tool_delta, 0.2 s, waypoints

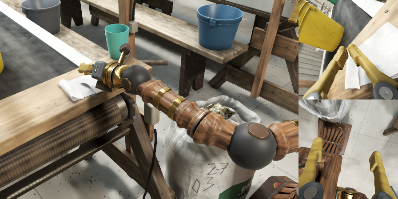R 555 386 1062, 0 100 0, 74 0 68, 100. L -178 434 745, -72 24 65, 63 62 47, 3. Camera 1344, 1 59 81, 100 -1 0

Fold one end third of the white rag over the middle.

R500500500500500500500 L503505498500501504504
